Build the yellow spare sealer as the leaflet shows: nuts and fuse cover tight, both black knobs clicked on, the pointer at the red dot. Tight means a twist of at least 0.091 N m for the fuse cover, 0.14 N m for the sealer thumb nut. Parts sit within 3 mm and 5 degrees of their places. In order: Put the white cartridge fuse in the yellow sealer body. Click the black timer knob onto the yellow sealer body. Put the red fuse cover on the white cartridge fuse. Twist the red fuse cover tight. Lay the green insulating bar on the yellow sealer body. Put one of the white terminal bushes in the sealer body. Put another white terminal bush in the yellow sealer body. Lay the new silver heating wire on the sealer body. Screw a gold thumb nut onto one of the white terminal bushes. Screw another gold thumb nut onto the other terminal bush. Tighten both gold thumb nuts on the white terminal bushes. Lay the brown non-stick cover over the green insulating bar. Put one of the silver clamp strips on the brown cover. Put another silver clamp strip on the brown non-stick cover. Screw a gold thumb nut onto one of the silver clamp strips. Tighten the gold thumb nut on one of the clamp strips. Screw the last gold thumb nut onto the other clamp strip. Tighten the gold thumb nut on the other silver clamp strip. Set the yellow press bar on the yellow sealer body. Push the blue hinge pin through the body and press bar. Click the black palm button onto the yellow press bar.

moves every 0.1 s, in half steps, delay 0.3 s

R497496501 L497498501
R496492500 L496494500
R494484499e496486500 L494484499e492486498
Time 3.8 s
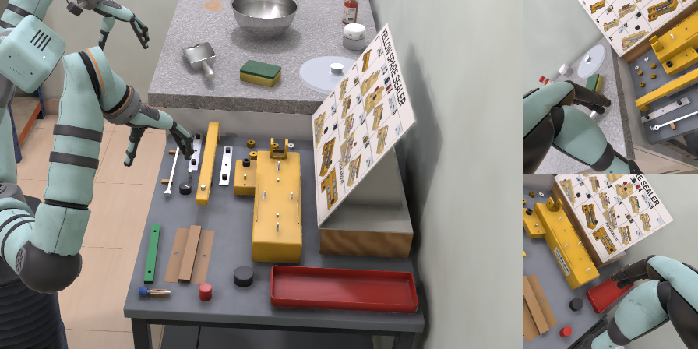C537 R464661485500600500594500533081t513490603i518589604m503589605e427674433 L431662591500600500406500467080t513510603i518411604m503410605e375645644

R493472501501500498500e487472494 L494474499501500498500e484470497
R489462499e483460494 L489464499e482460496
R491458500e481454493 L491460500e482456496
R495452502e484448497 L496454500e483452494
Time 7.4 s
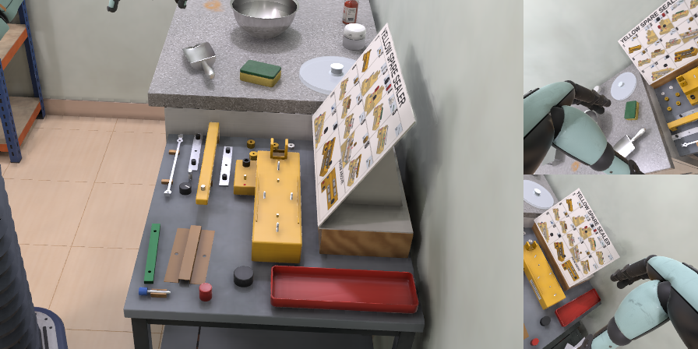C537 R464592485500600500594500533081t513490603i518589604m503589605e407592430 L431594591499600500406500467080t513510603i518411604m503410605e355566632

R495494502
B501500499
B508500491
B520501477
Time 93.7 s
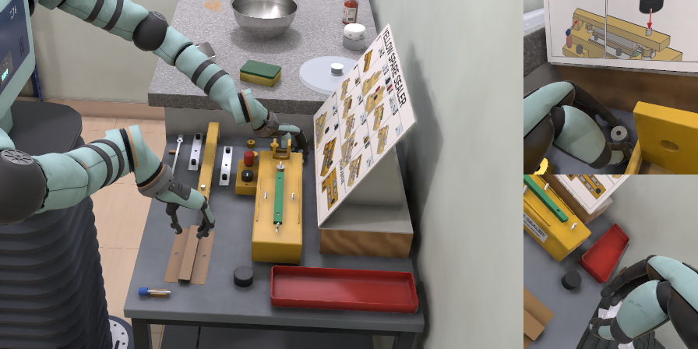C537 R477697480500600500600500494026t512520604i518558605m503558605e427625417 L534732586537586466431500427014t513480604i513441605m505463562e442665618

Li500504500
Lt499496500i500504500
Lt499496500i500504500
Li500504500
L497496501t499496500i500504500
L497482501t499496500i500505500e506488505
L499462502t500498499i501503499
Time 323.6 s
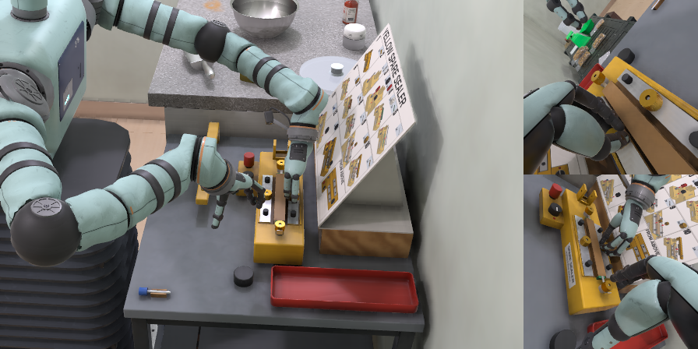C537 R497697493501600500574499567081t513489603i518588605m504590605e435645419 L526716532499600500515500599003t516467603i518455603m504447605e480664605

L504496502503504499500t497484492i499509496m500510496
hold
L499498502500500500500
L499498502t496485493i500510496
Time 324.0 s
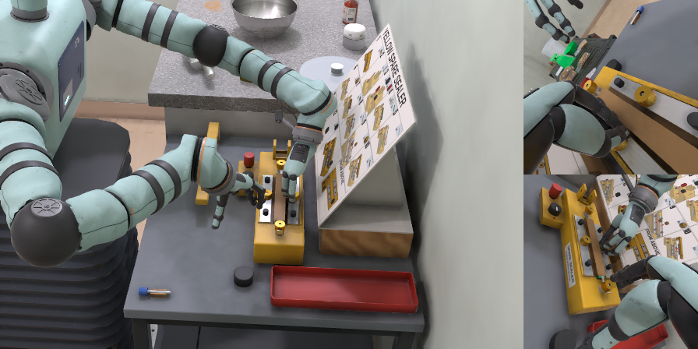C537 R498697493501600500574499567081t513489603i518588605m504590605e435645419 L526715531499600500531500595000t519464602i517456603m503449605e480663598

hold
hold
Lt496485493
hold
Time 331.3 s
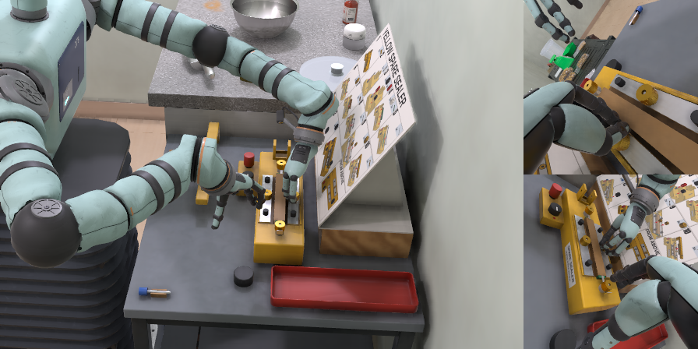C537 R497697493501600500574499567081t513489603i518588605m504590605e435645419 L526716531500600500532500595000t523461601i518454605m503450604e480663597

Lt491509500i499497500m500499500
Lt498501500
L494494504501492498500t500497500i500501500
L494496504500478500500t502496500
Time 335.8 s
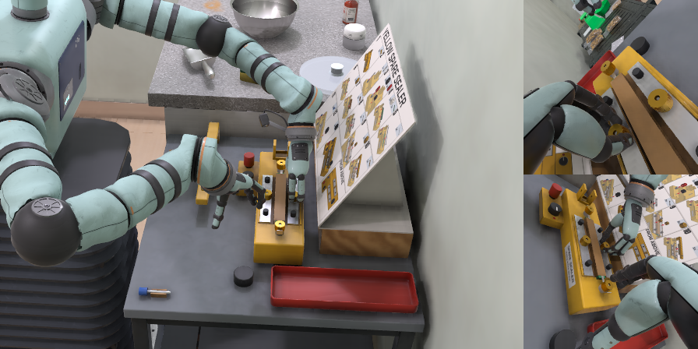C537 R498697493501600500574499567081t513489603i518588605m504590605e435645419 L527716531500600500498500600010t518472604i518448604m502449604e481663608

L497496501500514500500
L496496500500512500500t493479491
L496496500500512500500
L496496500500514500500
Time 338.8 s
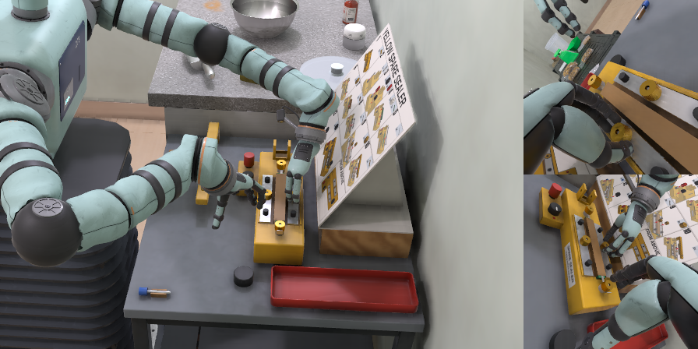C537 R498697493501600500574499567081t513489603i518588605m504590605e435645419 L528714531500600499528501596023t514478604i518443605m503443605e480662598

hold
hold
R494500517500504500500t500506502i500495501m500495500 L492492516500494500500t500501500i500499500
R490502535500508500500t500512502i500490501m500490500 L486486535500486500500
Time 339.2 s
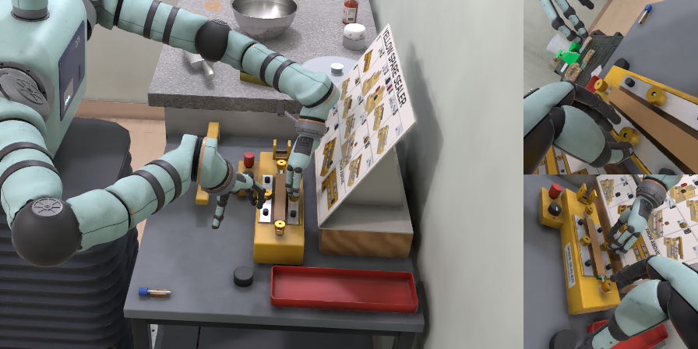C537 R498697493501600500574499567081t513489603i518588605m504590605e435645419 L528711532500600499528500596023t513479604i518443605m504442605e481661599

R485508559500514500500t500512501i500489500m500488500 L478478560500476500500
R480512579498520499500t500510500m500488500 L471472579500468500500
R476516597498526499500t500508499i500493499m500488500 L463468597499462502500
R473520609500530500500t500510500i500489500m500488500 L456464607499456502500e461470639
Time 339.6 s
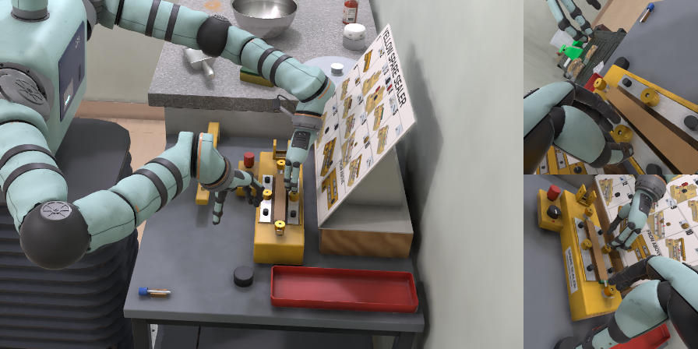C537 R497698497501600500577499564071t513498605i518580607m504583605e437647420 L526709536501600500520500598024t513479604i518442605m504442605e481661607

R472520615500532500500t500511500i500489500m500490500 L453464613499454502500
R471522617500532500500t500503500i500498500m500499500 L454462616499454502500
R470522616500532500500i500499500m500498500 L457460615499452502500
R469520613500530500500t500503500i500498500m500498500 L460460614501452503500
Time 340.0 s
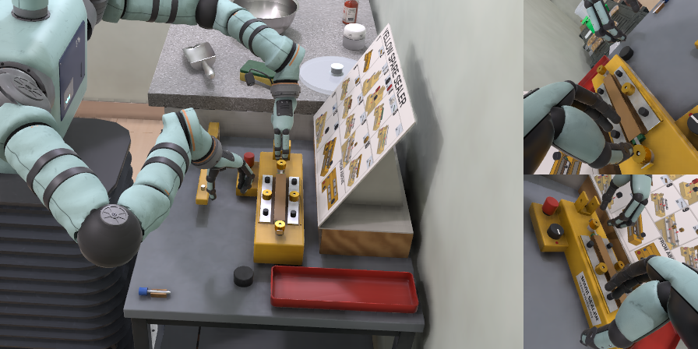C537 R492703519500600500588500547047t513509605i518568606m504568605e452658432 L518703558502600500490500599025t513480604i518442605m504442605e476657636

R470520614501530498500t500503500m500498500 L461462610501456503500
R470522614501532498500t500501500m500498500 L462464599501460503500
R471522608500530500500t500501500i500498500 L468470582499464502500
R474520598500526500500t500506499i500496499m500497499 L476476566499472502500
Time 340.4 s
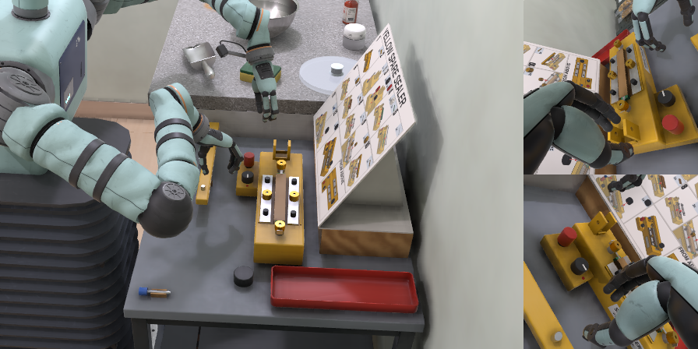C537 R486708545500600500597500525039t513513605i518565605m504565605e468669460 L510695583501600500455501590025t513480604i518442605m504442605e460647661

R480516581503522499500t500502500i500499500m500499500 L483480545501480503500
R484512561503518499500i500501500 L487486527502488501500
R490514535502512501500 L493492510502494501500
R494514513
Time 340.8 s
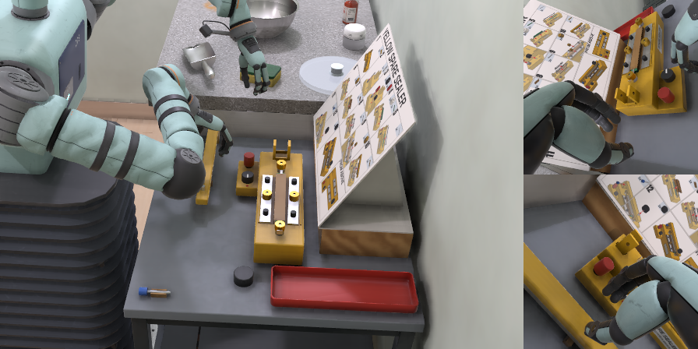C537 R481714568500600499600500504033t513517604i518561605m504562605e471674491 L503689600501600499435501576025t513480604i518442605m504442605e443637673

R497508501
hold
hold
hold
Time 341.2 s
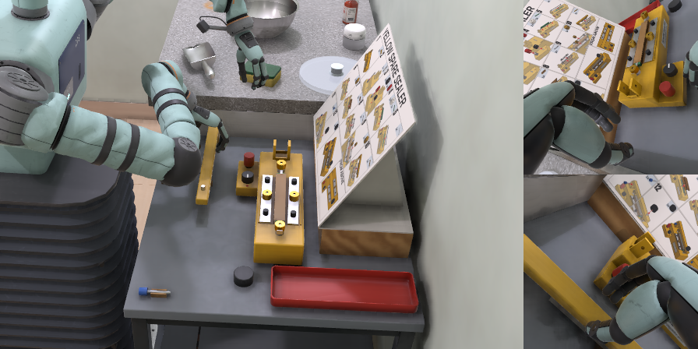C537 R479717576500600500600500497035t513516605i518563605m504563605e469676503 L502688603500600500432500573025t513480604i518442605m504442605e440634675

hold
hold
R498498495 L500496496
hold
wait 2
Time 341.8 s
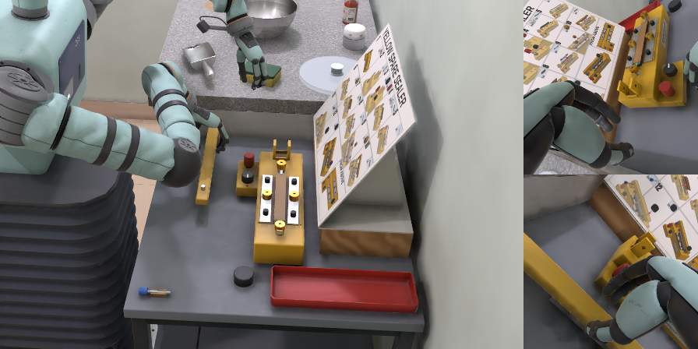C537 R479717576500600500600500497035t513516605i518563605m504563605e469677503 L502688603500600500432500573025t513480604i518442605m504442605e440634675

R499504497
R499514497500502500500
R499520497
R499522497
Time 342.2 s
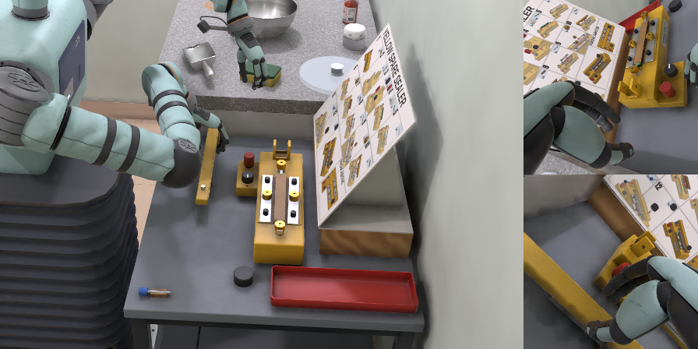C537 R479717575500600500600500497035t513516605i518563605m504563605e469677502 L503688602500600500432500573025t513480604i518442605m504442605e440634675

R499520497
R499512497
R498504499
hold
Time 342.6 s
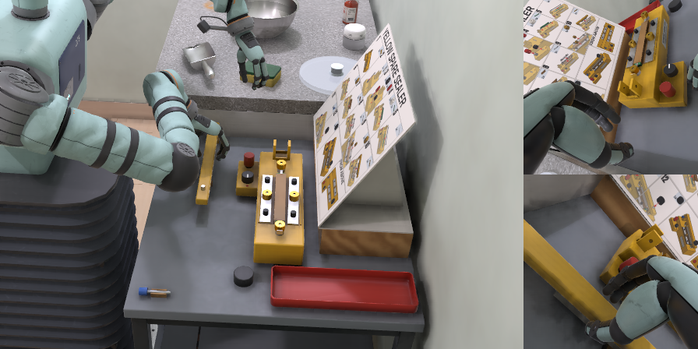C537 R479723575500600500600500496035t513516605i518563605m504563605e468679502 L503688602500600500432500573025t513480604i518442605m504442605e440634675

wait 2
Rt500506500i500495500m500495500
hold
Rt500506500i500495500m500495500
Rt500505500i500495500m500495500
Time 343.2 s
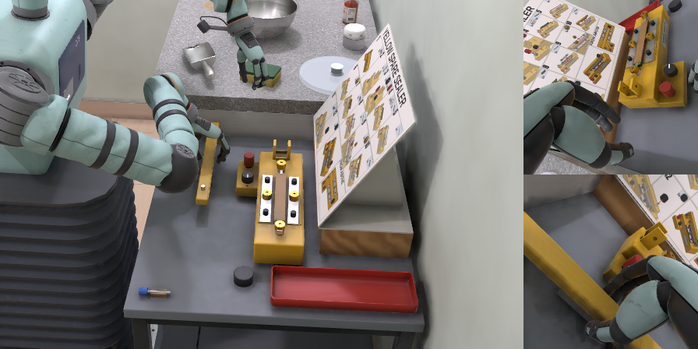C537 R479724575500600500600500496035t513516605i518563605m504563605e467679502 L503688602500600500432500573025t513480604i518442605m504442605e440634675

Rt500500499i500495500m500495500
Rt500501500i500499500m500499500
Rt500512497i500494498m500497498
Rt502523493i500489496m500495497
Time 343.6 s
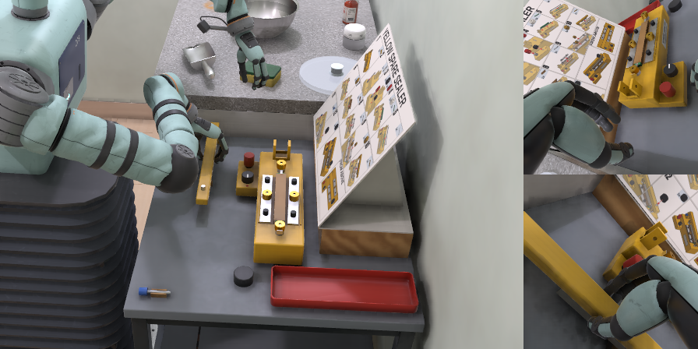C537 R479724575500600500600500496024t513521605i518557605m504557605e467679502 L503688602500600500432500573025t513480604i518442605m504442605e440634675

Rt503529488i499484494m500492496
Rt503527490m500491497
Ri499483494
hold
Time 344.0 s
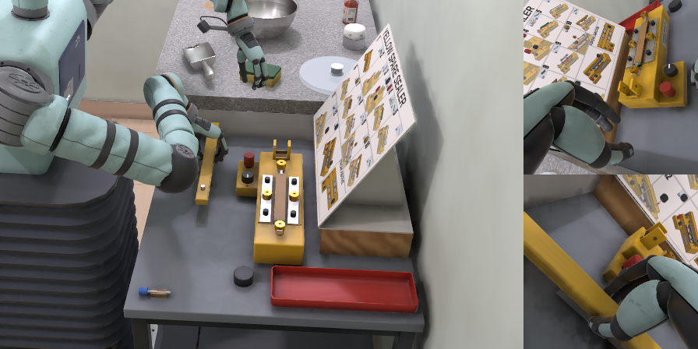C537 R479724575500600500600500496021t513522605i518556605m504556605e467679502 L503688602500600500432500573025t513480604i518442605m504442605e440634675

R497490496
R501476494
R510464483
R522460466
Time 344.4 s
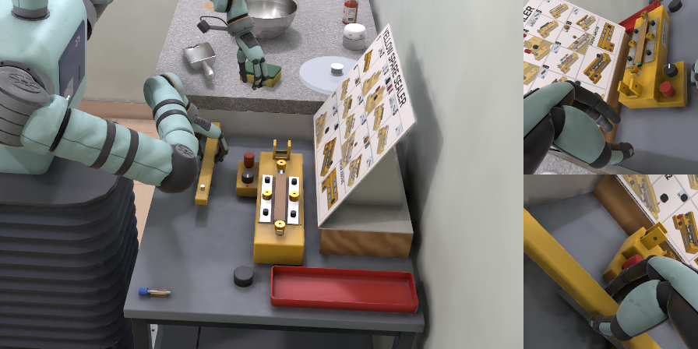C537 R479724575500600500600500496020t513523604i517556605m503556605e467679502 L503688602500600500432500573025t513480604i518442605m504442605e440634675

R536454446
R548446432
R554444424
R557442421
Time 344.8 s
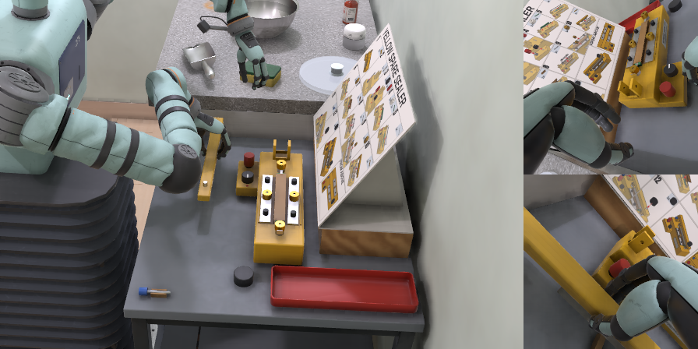C537 R482718571500600500600500496020t513523604i517556605m503556605e470677498 L503688603500600500432500573025t513480604i518442605m504442605e440634675

R563442423
R565446427
R567452437
R572462450
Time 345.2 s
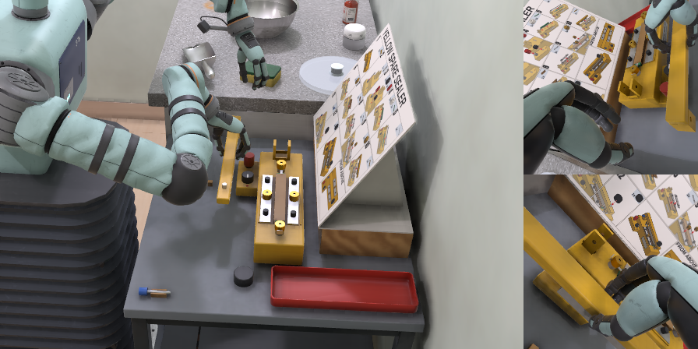C537 R494707555500600500600500496020t513523604i517556605m503556605e473670482 L503688602500600500432500573025t513480604i518442605m504442605e440634675

R568472464
R560480475
R544490486
R524500491
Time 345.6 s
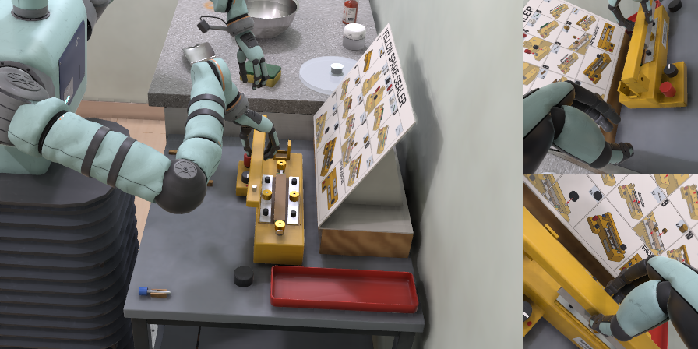C537 R510697542499600500600501496020t513523604i517556605m503556605e473664470 L503688602500600500432500573025t513480604i518442605m504442605e440634675

R509502495
R501500498
hold
R498496499501500498500
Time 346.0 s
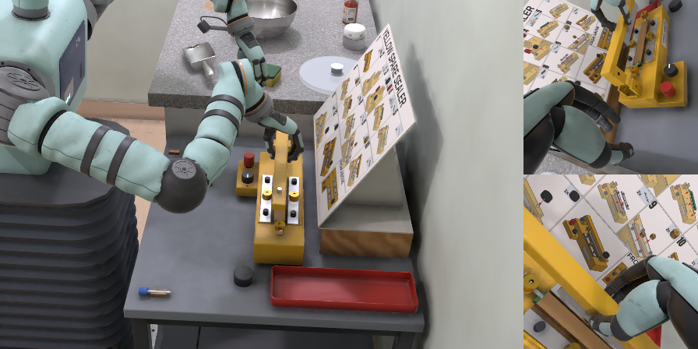C537 R520696538499600500600501496020t513523604i517556605m503556605e473663468 L503688602500600500432500573025t513480604i518442605m504442605e440634675

hold
R497496496
R497498496498500504500
R501502498499498513500
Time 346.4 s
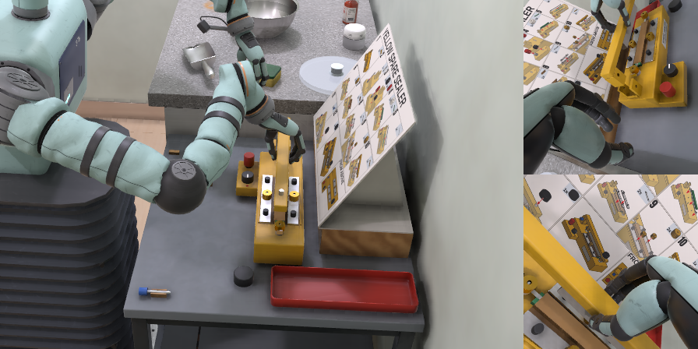C537 R521696538500600500600500496020t513523604i517556605m503556605e473663469 L503688602500600500432500573025t513480604i518442605m504442605e440634675

R504504500499496517500
R507504499500498520500
R505504498501500521500
R503504499t501526490m500490496
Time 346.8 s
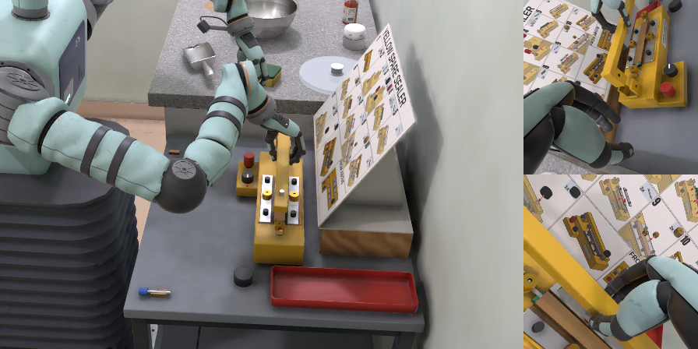C537 R521697538496600499600504497020t513523604i517556605m503556605e474663469 L503688602500600500432500573025t513480604i518442605m504442605e440634675

R499502497
R497502496
R496502498
R501500498
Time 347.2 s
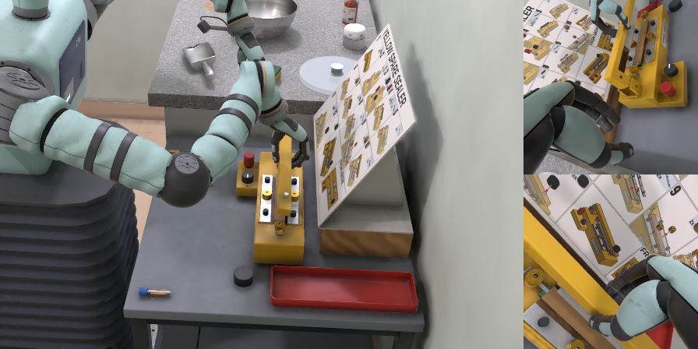C537 R522699538483599499598517498020t513523604i517556605m503556605e474662472 L503688602500600500432500573025t513480604i518442605m504442605e440634675

R503498499
R503498499t504525490i500484494m501491497
R501498498499500497500
R495500497499500493500
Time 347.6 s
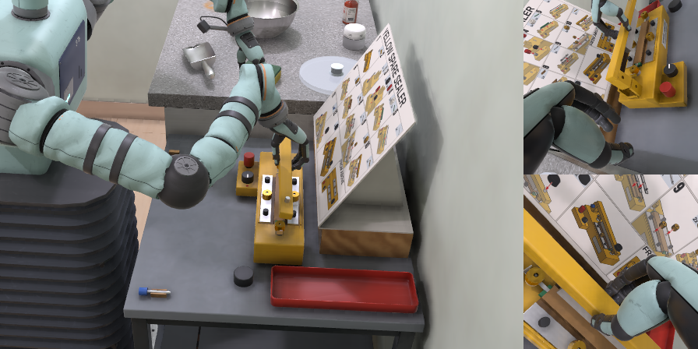C537 R522700538483599500599517497016t512526604i517554605m503555605e474663471 L503688602500600500432500573025t513480604i518442605m504442605e440634675

R490502498499500488500
R490502498501500485500t503524490i498484494m500490496
R490502498501500485500
R488506497499500484500
